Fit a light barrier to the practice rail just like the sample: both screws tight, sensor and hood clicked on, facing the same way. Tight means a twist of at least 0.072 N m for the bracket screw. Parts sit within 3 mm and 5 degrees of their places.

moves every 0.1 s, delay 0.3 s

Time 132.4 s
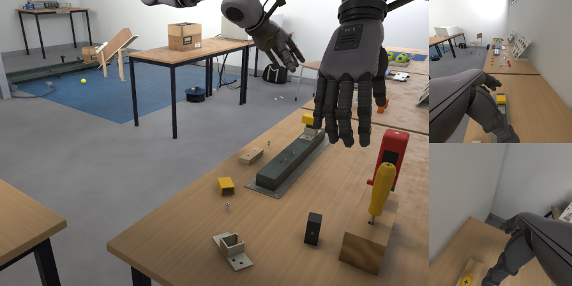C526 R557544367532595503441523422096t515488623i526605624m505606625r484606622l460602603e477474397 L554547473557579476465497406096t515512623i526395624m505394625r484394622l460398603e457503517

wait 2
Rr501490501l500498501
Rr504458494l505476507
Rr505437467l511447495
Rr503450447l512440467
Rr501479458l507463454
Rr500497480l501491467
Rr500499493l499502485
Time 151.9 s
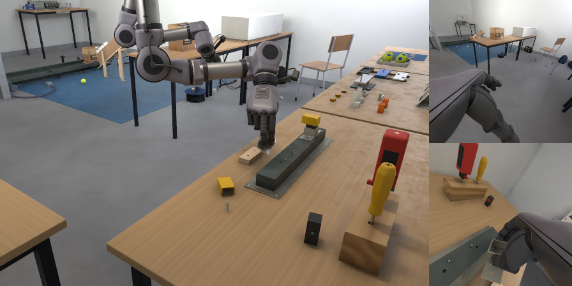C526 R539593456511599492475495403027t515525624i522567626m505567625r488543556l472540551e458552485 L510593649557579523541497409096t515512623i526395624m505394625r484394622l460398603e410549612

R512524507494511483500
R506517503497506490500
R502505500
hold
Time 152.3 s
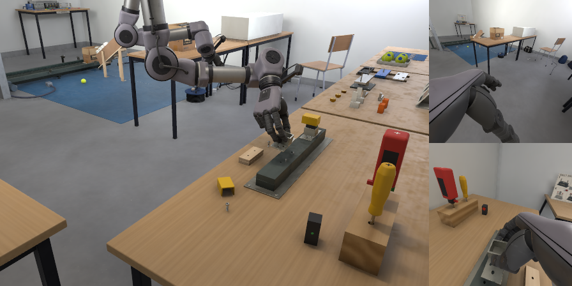C526 R549594459541586471447497415027t515525624i522567626m505567625r488543556l472540551e462553495 L510593649557579523541497409096t515512623i526395624m505394625r484394622l460398603e410549612

hold
R499504499500500499500
R499509499
R499509499
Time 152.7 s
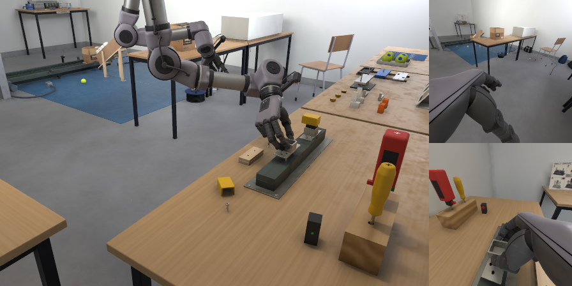C526 R551598460547581466442500418027t515525624i522567626m505567625r488543556l472540551e464553497 L510593648557579523541497409096t515512623i526395624m505394625r484394622l460398603e410549612

R500506500
R500506500
R499507500
hold
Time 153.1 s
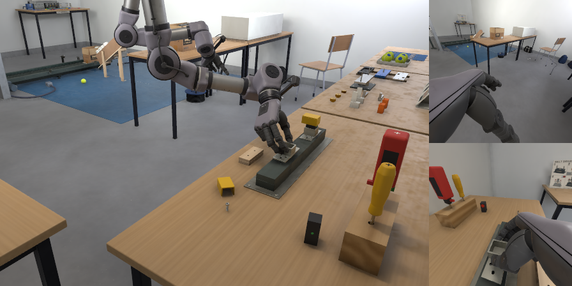C526 R551601460548581466442500418027t515525624i522567626m505567625r488543556l472540551e463553497 L510593649557579523541497409096t515512623i526395624m505394625r484394622l460398603e410549612

hold
R500501500500500500500t503521494i499488497m500491497
Rt501507499i500496499m500497499
Rt500499500i500501500m500501500
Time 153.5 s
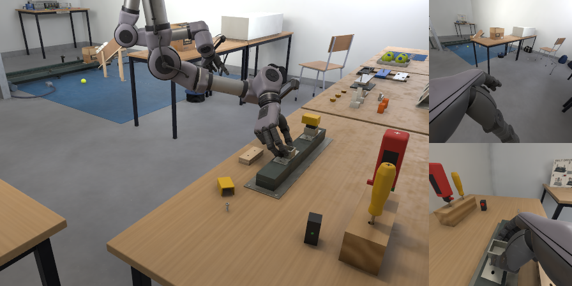C526 R551603460548581466442500418027t515525624i522567625m505567625r488543556l472540551e464553497 L510593649557579523541497409096t515512623i526395624m505394625r484394622l460398603e410549612

R500499500
R498493502i500501500m500501500
R497486503t500500499i500501500m500501500
R495479504t500498500i500503500m500503500
R494476504t500495500i501506500m500506500r500499503l500499502
R496484502m500505500r500497506l501498505
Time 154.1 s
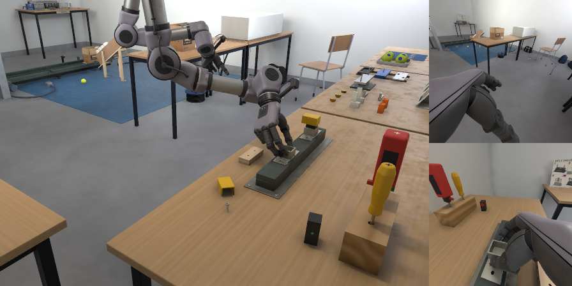C526 R551602460548581466442500418032t515523624i522569626m505569625r488543556l472540551e463553497 L510593648557579523541497409096t515512623i526395624m505394625r484394622l460398603e410549612

Rt500498500r500497507l501498506
Rr500498506l500499505
Rr500500504l500500503
Rl500500502
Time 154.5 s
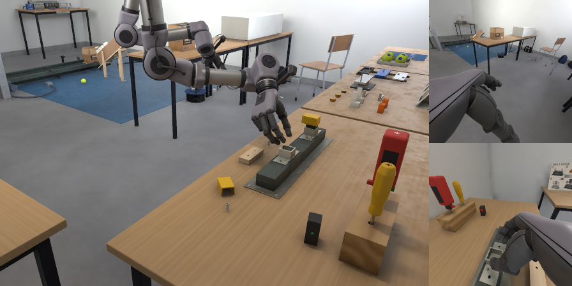C526 R549594461548581466442500418040t515519624i523574626m505574625r488542559l473539553e460553498 L510593649557579523541497409096t515512623i526395624m505394625r484394622l460398603e410549612

hold
Rt500499500i500502500m500499500r500500501
Rt500493502i501509502m500491497
Rt500482502i502519502m500476479
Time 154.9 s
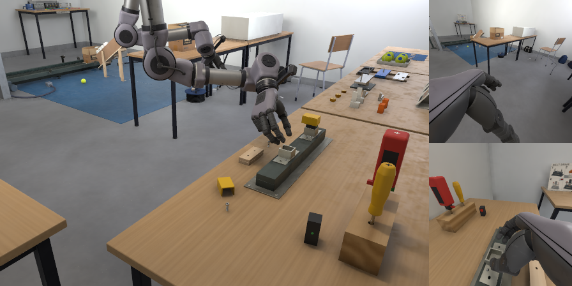C526 R549594461548581466442500418041t515519624i523575626m505575625r489540565l473538559e460553498 L510593649557579523541497409096t515512623i526395624m505394625r484394622l460398603e410549612

Rt500475499i502523499m500470459
Rt501477497i502519497m500480460
Rm500494477
Rm500498491
Rm500500495
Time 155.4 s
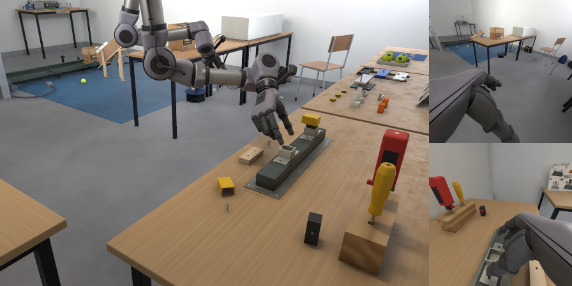C526 R549594461548581466442500418055t515502626i525594627m505550602r489540566l473538559e460553498 L510593649557579523541497409096t515512623i526395624m505394625r484394622l460398603e410549612

Rm500500495
Rm500501497
hold
hold
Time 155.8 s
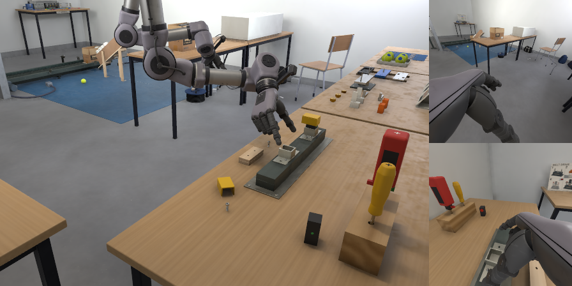C526 R549594461548581466442500418071t515488623i526605625m505543577r489540566l473538559e460553498 L510593649557579523541497409096t515512623i526395624m505394625r484394622l460398603e410549612

R489502486503498505500t500506502i500497501
R478505470506496511500t499510502i499493501
R473506462507495513500t500512501i499490501
R474507464508495514500t500512499i499490500
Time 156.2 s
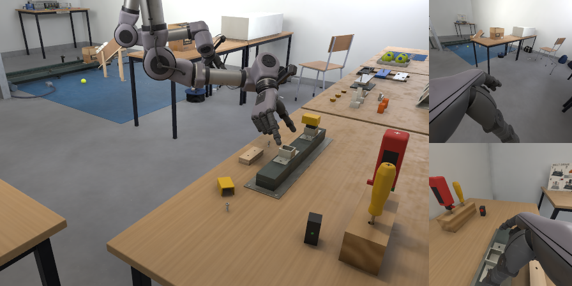C526 R548594461547581467442500418072t515488623i526605625m505543574r489540566l473538559e460553498 L510593649557579523541497409096t515512623i526395624m505394625r484394622l460398603e410549612

R475507467507496514500t500509495i499491497
R475507467507496513500t500509491i499490492
R474508465507495514500t500509487i499490488
R474508465506495515500t500510488i499491487
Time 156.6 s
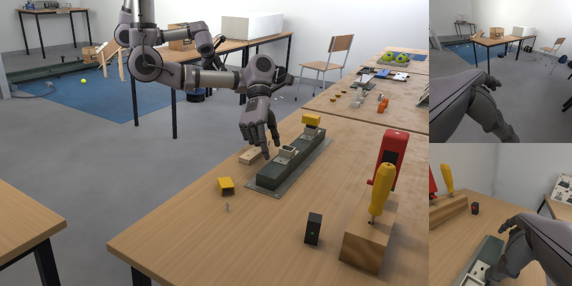C526 R536597446532592479449498414050t515503624i525592626m505543574r489540566l473538559e453551481 L510593648557579523541496409096t515512623i526395624m505394625r484394622l460398603e410549612

R475508466506496514500t500510493i499491492
R475509466506496514500t500510497i499491496
R476510466505495514500t500510499i499490499
R476512468505495514500t500504500i499495500
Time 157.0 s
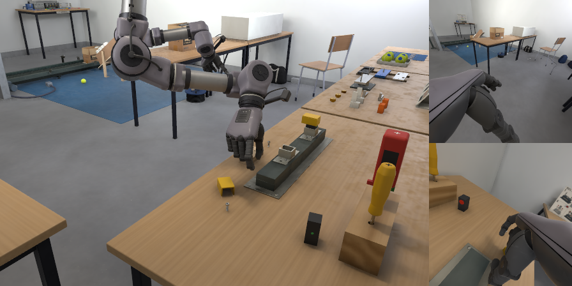C526 R524601431513599490456497410030t515516610i524578612m505543574r489540566l473538559e448544462 L510593648557579523541496409096t515512623i526395624m505394625r484394622l460398603e410549612

R476514469504496514500t500501500i499495500
R478516470504496512500i500495500
R487512482502497507500t500501500
R496507495t500503500i500498500
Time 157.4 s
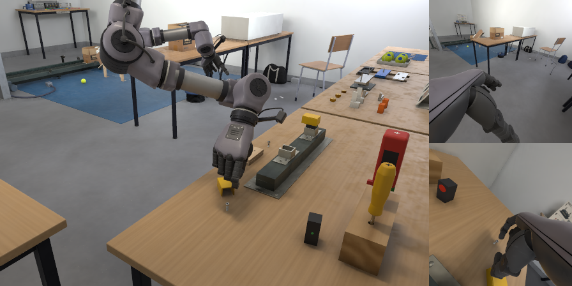C526 R512606417492600499463496407016t515525609i523568610m505543574r489540566l473538559e447536448 L510593649557579523541496409096t515512623i526395624m505394625r484394622l460398603e410549612

R500505501500500500500t500504500
R501503501t500501499i500498499
Rt501504498i500495498m500500498r500500498l500500499
R500500500t500501500i500501500m500501500r500499500l500500501
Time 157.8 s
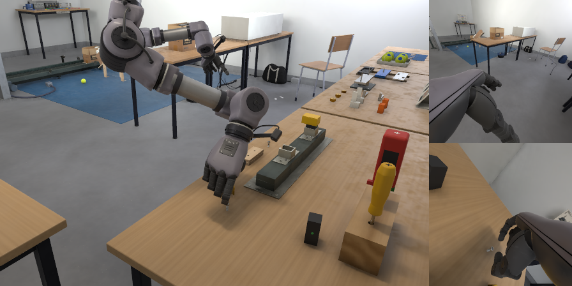C526 R507611411483599501466495406012t515526609i522563610m505543574r489540566l473538559e448534445 L510593649557579523541497409096t515512623i526395624m505394625r484394622l460398603e410549612

Ri500502501m500500501r500500501l500500501
Rm500500501r500500501
R500501500
R500505500
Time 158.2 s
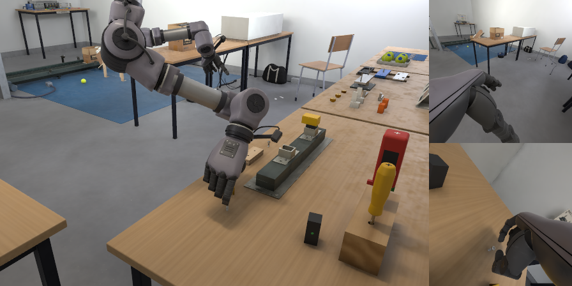C526 R507611410483599501466495406009t516529608i522562609m505544574r489540565l473538559e448534446 L510593649557579523541497409096t515512623i526395624m505394625r484394622l460398603e410549612

R500509500500500501500
R500510500
R501509500t500502500i500498500
R500507499i500499500m500500499r500500499l500500499
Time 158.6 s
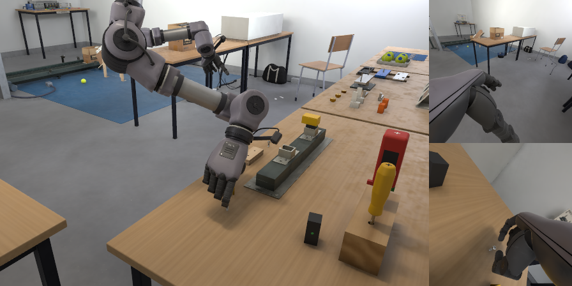C526 R507613410483598501466495406010t516529608i522563610m505544574r489540566l473538560e448535447 L510593648557579523541497409096t515512623i526395624m505394625r484394622l460398603e410549612

R500505500t500502500i500499500m500499500r500499500l500500499
Rm500499500r500500501l500499500
Rr500500501l500500501
Ri500498500
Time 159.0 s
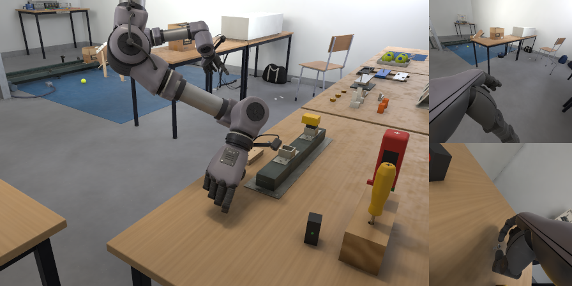C526 R507616410482598501466495406008t516530608i522562610m505544574r489540566l473538559e450537449 L510593649557579523541497409096t515512623i526395624m505394625r484394622l460398603e410549612

Rt500504500i500495500m500501500
hold
Rt500504500i500495500
Rt500503500
Rt500503500
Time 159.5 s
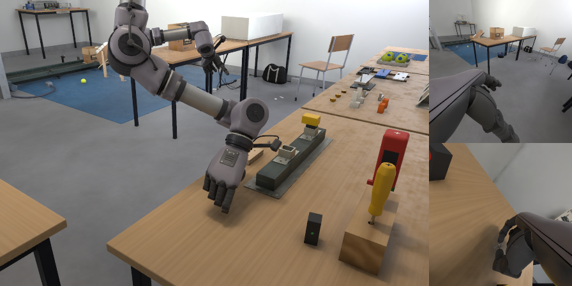C526 R507617410482598501466495406003t516533609i522559610m505543574r489540567l473538560e450538450 L510593649557579523541497409096t515512623i526395624m505394625r484394622l460398603e410549612

Rt500499499r500500499l500500499
Rm500500499r500500498
Rl500500498
R500498500t500501500i500498499m500500498
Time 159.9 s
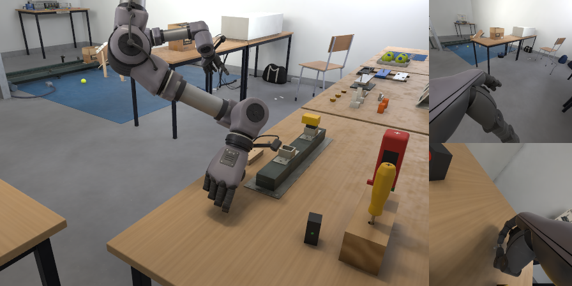C526 R507617410482598501466495406000t515536609i522556610m505544574r489540567l473538560e450538450 L510593649557579523541497409096t515512623i526395624m505394625r484394622l460398603e410549612

R500495500
R500491499
R500490500
R500493500
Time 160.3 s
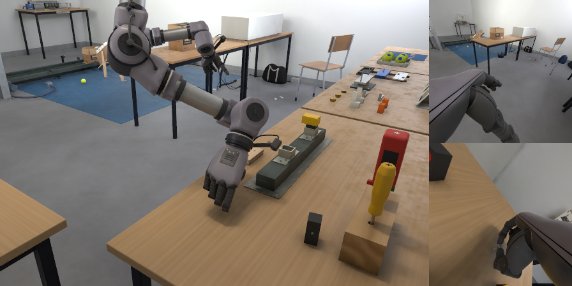C526 R507616410482598501466495406000t515534608i522555610m505544573r489540565l473538558e450537450 L510593649557579523541497409096t515512623i526395624m505394625r484394622l460398603e410549612

hold
hold
hold
hold
